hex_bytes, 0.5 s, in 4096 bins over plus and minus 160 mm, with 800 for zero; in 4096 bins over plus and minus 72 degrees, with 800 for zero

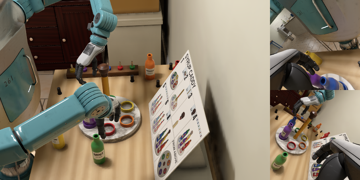R -108 779 773, 0 100 0, 33 0 94, 59, tips 15 10 124, 21 84 125, 4 84 125. L -207 844 1101, 0 100 0, 63 0 78, 46, tips 15 -16 124, 24 -77 126, 6 -77 125. Base. Camera 1026, -2 64 77, 100 4 0

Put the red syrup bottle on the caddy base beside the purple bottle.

80080080080080080060A800800800800800800800800800896A296FB8017FA5FB8148008008008047F18018017EB801800800800
